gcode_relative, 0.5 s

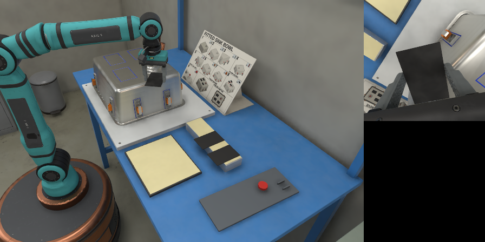R 502 -302 212, 2 1 -100, -59 81 -1, 69. Base. Camera -126 -1105 794, 55 56 -63, 71 -70 0

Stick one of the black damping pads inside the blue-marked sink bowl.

G91 G1 X-20.5 Y92.6 Z16.1 A-0.2 B0.4 C20.9 S59.4
